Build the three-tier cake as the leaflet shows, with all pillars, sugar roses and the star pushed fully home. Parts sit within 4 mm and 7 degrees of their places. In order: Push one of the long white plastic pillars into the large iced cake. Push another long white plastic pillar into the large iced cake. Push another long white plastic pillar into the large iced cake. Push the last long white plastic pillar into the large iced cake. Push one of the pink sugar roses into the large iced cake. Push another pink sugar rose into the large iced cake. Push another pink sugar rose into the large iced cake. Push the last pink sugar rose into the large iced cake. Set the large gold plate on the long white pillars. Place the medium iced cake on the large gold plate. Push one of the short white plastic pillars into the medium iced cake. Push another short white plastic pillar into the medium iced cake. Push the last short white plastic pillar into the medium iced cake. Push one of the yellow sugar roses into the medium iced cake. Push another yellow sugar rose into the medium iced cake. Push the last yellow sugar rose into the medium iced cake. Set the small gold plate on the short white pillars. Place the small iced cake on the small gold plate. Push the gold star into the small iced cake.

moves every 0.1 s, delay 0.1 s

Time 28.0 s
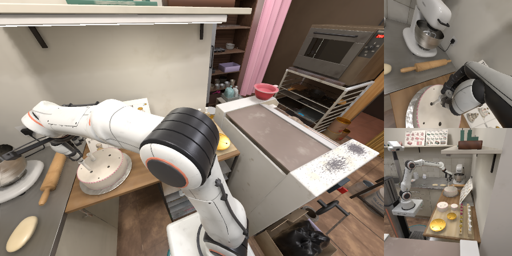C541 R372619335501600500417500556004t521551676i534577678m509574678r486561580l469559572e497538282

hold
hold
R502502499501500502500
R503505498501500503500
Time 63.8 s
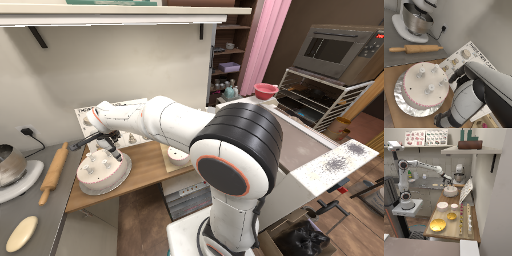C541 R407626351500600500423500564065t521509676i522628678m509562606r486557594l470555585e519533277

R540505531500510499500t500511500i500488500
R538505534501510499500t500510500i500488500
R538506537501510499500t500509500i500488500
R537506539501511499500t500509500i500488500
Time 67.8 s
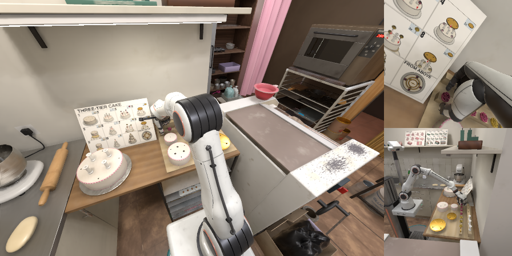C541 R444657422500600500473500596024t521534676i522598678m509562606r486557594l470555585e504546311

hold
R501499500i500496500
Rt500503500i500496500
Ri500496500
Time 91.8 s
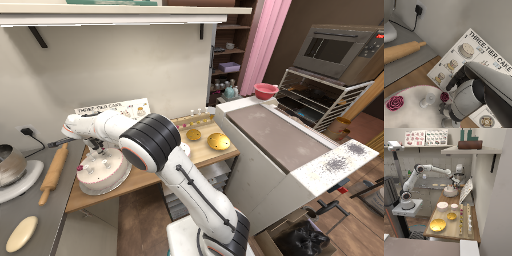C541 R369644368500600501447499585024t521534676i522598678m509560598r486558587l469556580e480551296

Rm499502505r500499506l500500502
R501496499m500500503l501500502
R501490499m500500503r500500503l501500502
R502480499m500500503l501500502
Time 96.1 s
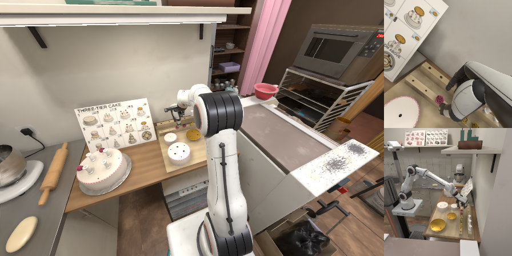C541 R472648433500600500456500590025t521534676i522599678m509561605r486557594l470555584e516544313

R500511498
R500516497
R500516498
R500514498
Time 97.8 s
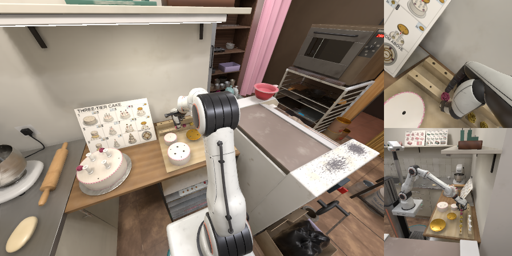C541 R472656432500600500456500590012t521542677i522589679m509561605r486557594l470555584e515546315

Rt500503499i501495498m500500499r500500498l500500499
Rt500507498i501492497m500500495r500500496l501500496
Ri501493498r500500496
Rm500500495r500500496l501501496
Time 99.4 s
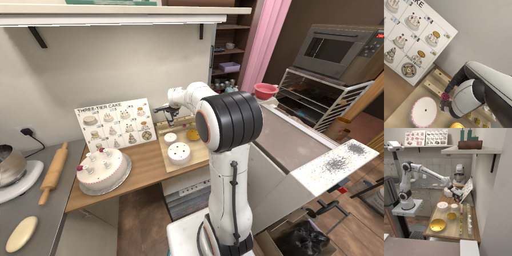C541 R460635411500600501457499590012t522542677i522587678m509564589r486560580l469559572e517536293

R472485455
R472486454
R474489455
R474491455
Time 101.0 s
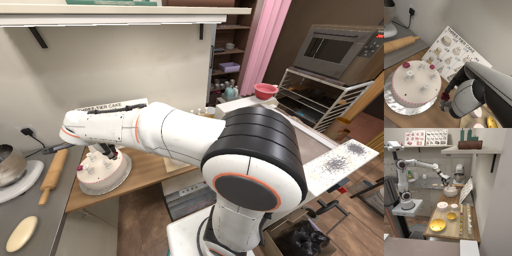C541 R403621339501600501456499590012t522542677i522587678m509564589r485561579l469559572e516533275

R465507471499499501500
R470511475
R474516480
R481519487
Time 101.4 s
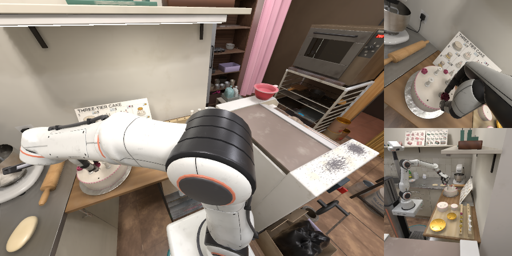C541 R389626328501600501455500589012t522542677i522587678m509564589r485561579l469559572e505535276

R490519493
R497516497
R501510499
R501505500t501508498i501494499
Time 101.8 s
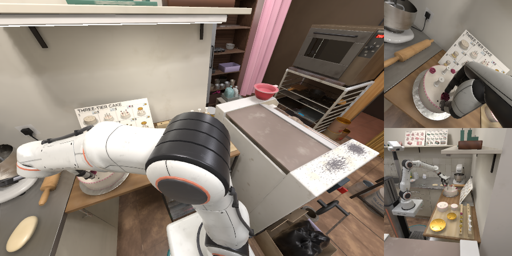C541 R386634326501600500455500589012t522542677i522587678m509564589r485561579l469559572e501536277

hold
hold
hold
hold
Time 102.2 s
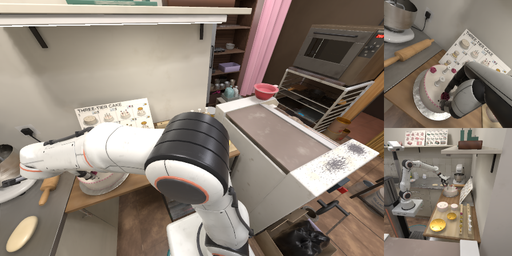C541 R386634326500600500455500589012t522543676i522588678m509564589r485561579l469559572e501536277

R502499500
R502499501
R502499501
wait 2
R501500500
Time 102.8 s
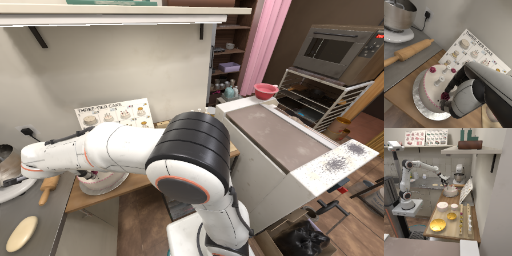C541 R386634326500600500455500589012t522543676i522588678m509564589r485561579l469559572e501536277

R501501500
R501503499499500500500
R501505499
R502504500
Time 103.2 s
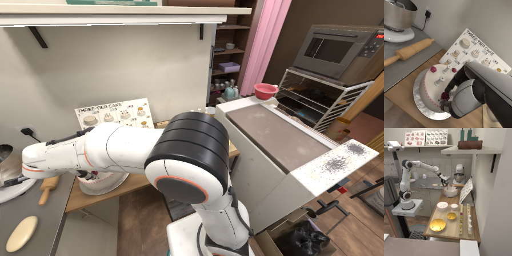C541 R386636326500600499455501589012t522543676i522588678m509564589r485561579l469559572e500537277

R502503501
R501502501
R501502501
R501502501
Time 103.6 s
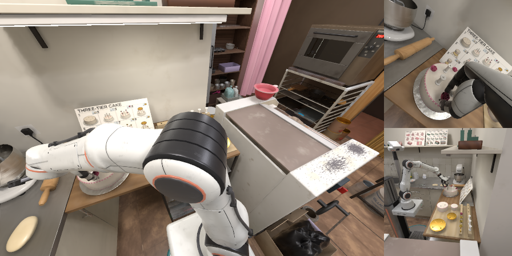C541 R386637327500600499455501589012t522543676i522588678m509564589r485561579l469559572e500537277

R502503500
R501504500
R501504500
R501504500
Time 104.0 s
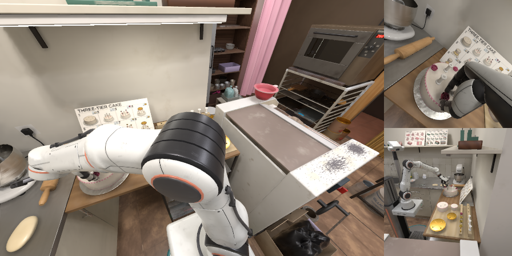C541 R386639327500600499455501589012t522543676i522588678m509564589r485561579l469559572e499537277

R501504500
R501504500
R502504500
R502504500
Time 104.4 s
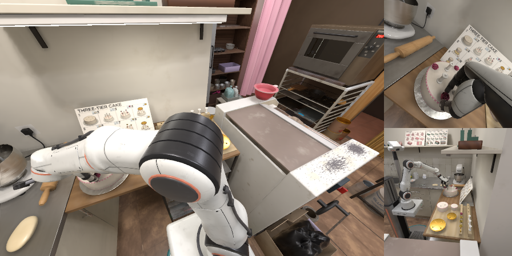C541 R386641327500600499455501589012t522543676i522588678m509564589r485561579l469559572e499537277

R501504501
R501504500
R501504500
R501498500
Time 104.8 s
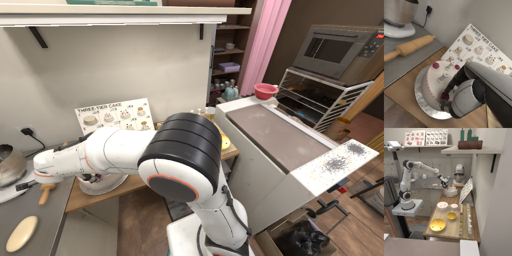C541 R386643327500600499455501589012t522543676i522588678m509564589r485561579l469559572e498537278

hold
Rt499506499
hold
hold
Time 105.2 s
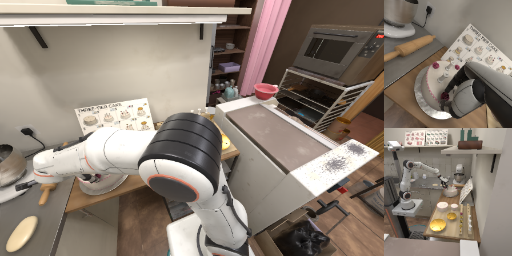C541 R386643327500600499455501589012t522542677i522587678m509563589r485561579l469559572e498537277

hold
R501500501
R501502501
R501503500
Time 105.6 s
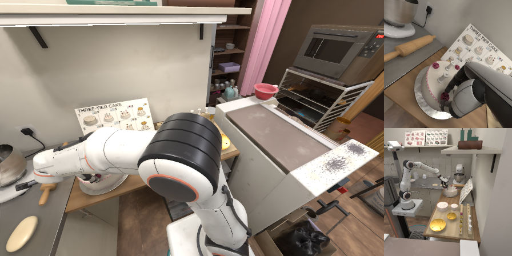C541 R386643327500600499455501589012t522542677i522587678m509563589r485561579l469559572e498537278

R501504500
R502503500
hold
hold
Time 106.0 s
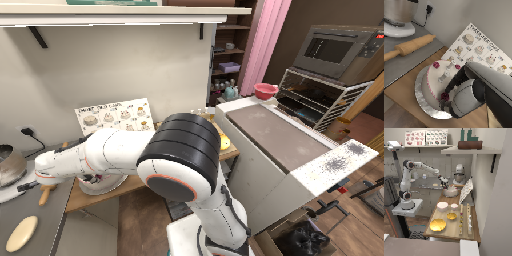C541 R386644327500600499455501589012t522542677i522587678m509563589r485561579l469559572e498538278

hold
R501500500t500504499i500497499
Rt500501500i500499500
Rt500499500i500501500
Rt500498500i500502500
R501499500t500498500i500502500
Rt500497500i500503500
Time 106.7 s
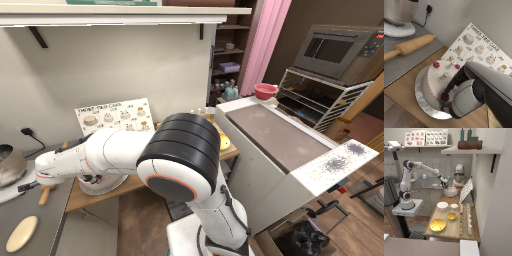C541 R386644327500600499455501589015t522540677i522589678m509563589r485561579l469559572e498538278

Rt500493500i499510500m500500503r500499502l500499502
Rt500494500i499512500m500498510r500497509l501497508
Rt500497500i499511499m500500508r500499507l501498505
Rm499500509r500499504l502497505
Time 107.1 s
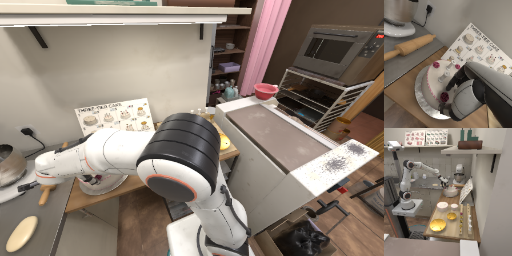C541 R386644327500600499455501589027t521534677i522601678m509562597r485559587l469557578e498538278

R501496500i500501500m499500507r500500503l501498504
R501489501i500497501m500498505
R501480501m500500503r500500503
R502470501i500496500m500500502r500500503l501500502
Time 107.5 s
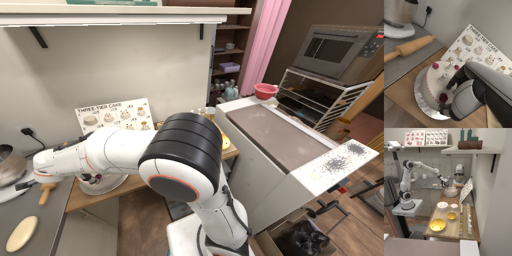C541 R386640327500600499455501589026t521534677i522601679m509561604r486558590l470555582e499537277

R505465505r500500503
R512466513l501501502
R520473523r500499502
R528482532500501500500l500501501
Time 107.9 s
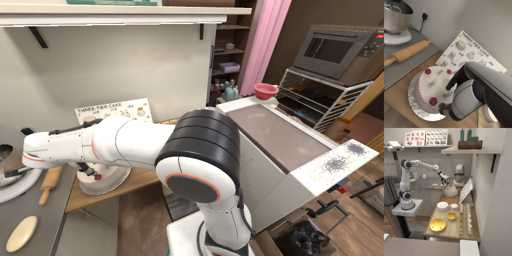C541 R391626333500600500455500589026t521534677i522599678m509561605r486558593l470555584e507535277

R533490536
R536493538500501500500
R538495539500502500500
R537499540
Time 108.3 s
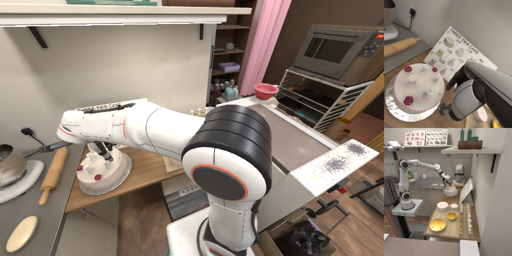C541 R405623349499600499457501590026t522534677i522599678m509561605r486557594l470555585e515533277

R537501541
R537501540501501499500
R538501539501502499500
R537502538501502500500
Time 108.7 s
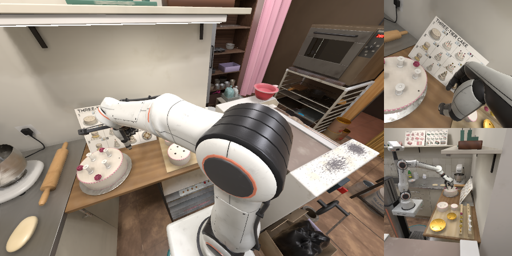C541 R421624367500600499458501591026t521534677i522599678m509561605r486557594l470556585e518533277

R538504539
R538507539501502500500
R538509540
R536509539
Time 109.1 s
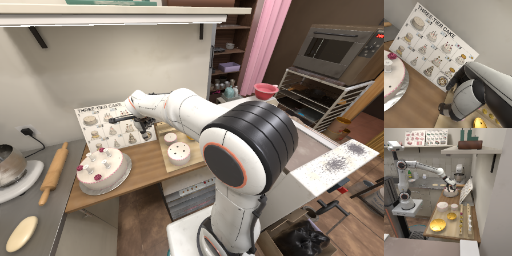C541 R437627384500600498459501591026t522534677i522599678m509561605r486557594l470556585e519533280

R535507538502501499500
R537507539502502499500
R537506539501502500500
R537507538501502500500
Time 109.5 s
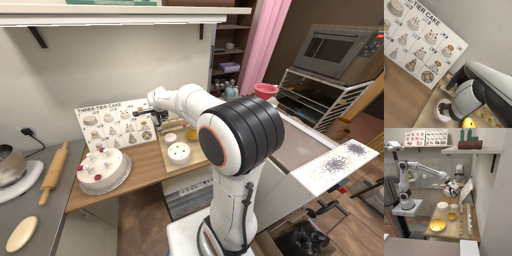C541 R453631402500600499461501592026t522534677i522599678m509561605r486557594l470556585e518534287

R536508538
R534510539
R534512539501502500500
R536513538
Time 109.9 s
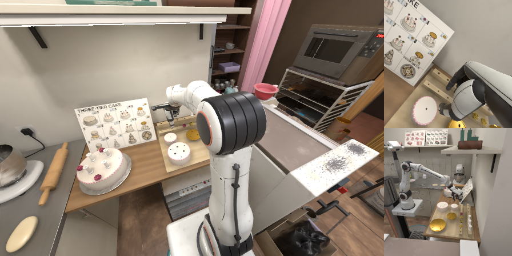C541 R468635419500600499462501593026t522534677i522599678m509561605r486557594l470556585e517538299

R536513535
R532514531502501500500
R528515526502502499500
R521514519
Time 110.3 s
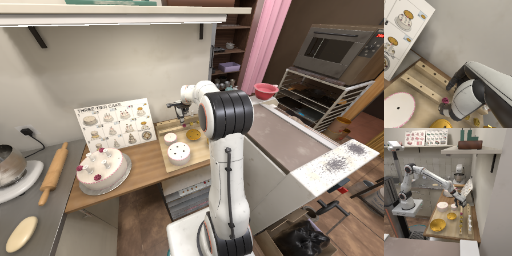C541 R482642433500600499464501593026t522534677i522599678m509561605r486557594l470556585e518542310

R514512514
R507510508501500500500
R502507503
R500503500
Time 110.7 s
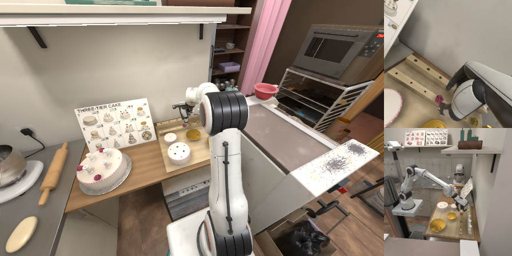C541 R486647438500600500464500593026t522534677i522599678m509561605r486557594l470556585e519545314

hold
hold
hold
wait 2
R500499498
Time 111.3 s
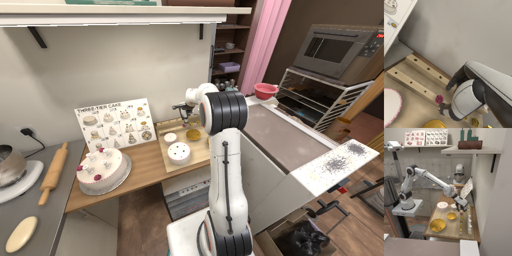C541 R486647438500600500464500593026t522534677i522599678m509561605r486557594l470556585e519545314

hold
hold
R500499499
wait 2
R500504499
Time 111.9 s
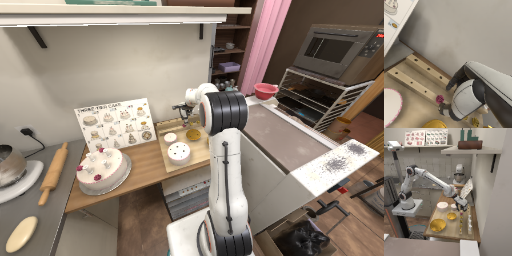C541 R485647438500600500464500593026t522534677i522599678m509561605r486557594l470556585e519544314

R500511500
R499517499
R500519498
R500515498
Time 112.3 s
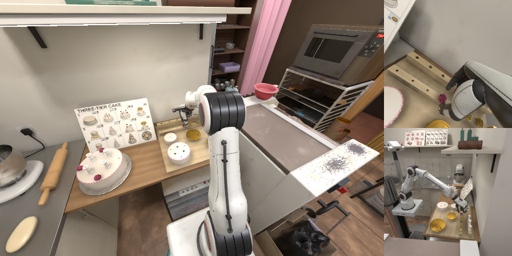C541 R485654438500600500464500593026t522534677i522599678m509561605r486557594l470556585e518546316

R500509500
R500504500
hold
hold
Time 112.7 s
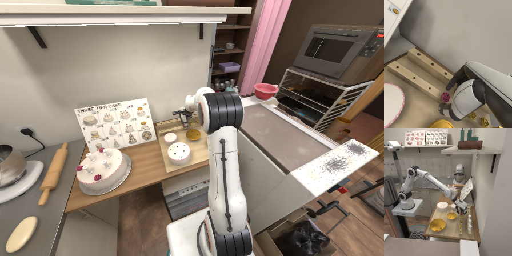C541 R485657438500600500464500593026t522534677i522599678m509561605r486557594l470556585e518547318

Rt500503500i500497500
R500499499t500506500i500494500
hold
Rt500505500i500494500
Rt500505500i500494500
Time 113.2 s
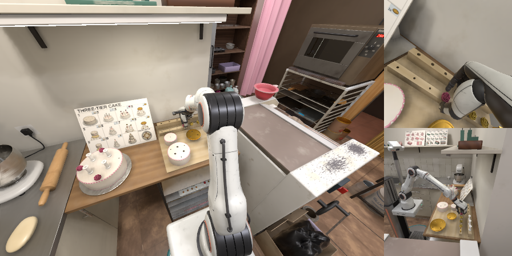C541 R485657438500600500464500593017t522539677i522594678m509561605r486557594l470556585e518547318

Rt500505500i500494500
Rt500501500i500494500
Rt500501499i500498499
Rt500505498i500495498m500500499r500500499l500500499
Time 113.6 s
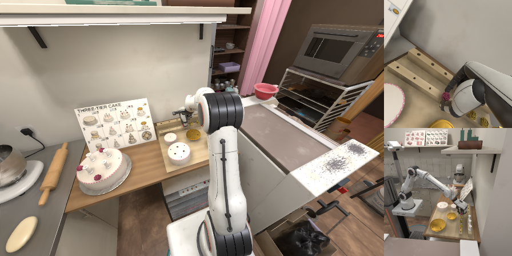C541 R485657438500600500464500593012t522542677i522589679m509561605r486557594l470556585e518547318

Rt501510497i501492497m500500496r500500496l501500496
Ri501493498l501501496
Rt500509498m500500495r500500496l501501496
Rm500500495r500500496l501501496
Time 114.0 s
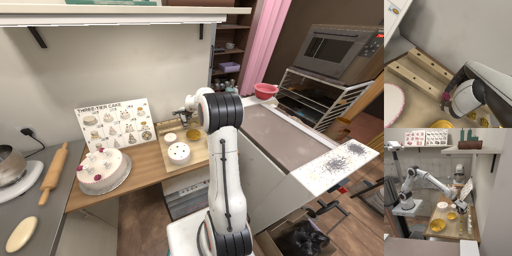C541 R485657438500600500464500593010t522543676i522588678m509562602r486557590l470556581e518547318

R500493500r500501496
R500485500m500500496r500501496l500501497
R499477499m500500496r500501496l500501497
R498472498
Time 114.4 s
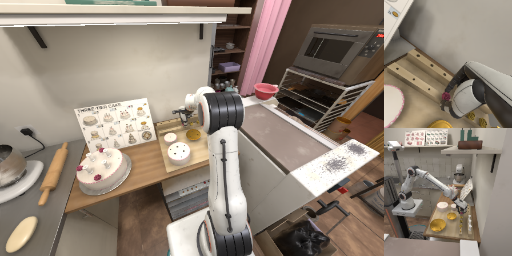C541 R485653438500600500464500593011t521543676i522588678m509562596r486558585l470557577e518545316

R491470491m500500496r500501496l500501497
R482473480
R472476471m500501496r500501497l500501498
R465479466r499502498
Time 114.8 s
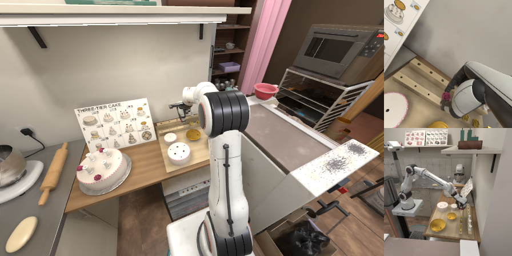C541 R479641432500600501464499593010t521544676i522588678m509562592r486559581l469559573e517541306

R462483464
R461486464
R461489464
R461491465499499500500
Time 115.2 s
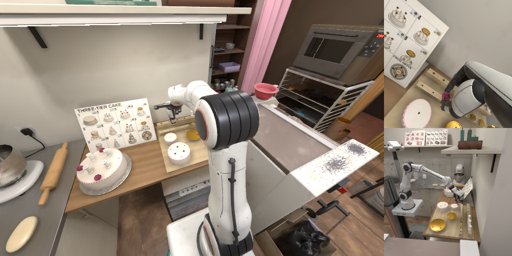C541 R462634417500600501465499594011t521544676i522588678m509563589r485560579l469559572e516537296

R462490465
R465490464
R465490463t502507499m500501499
R463491463
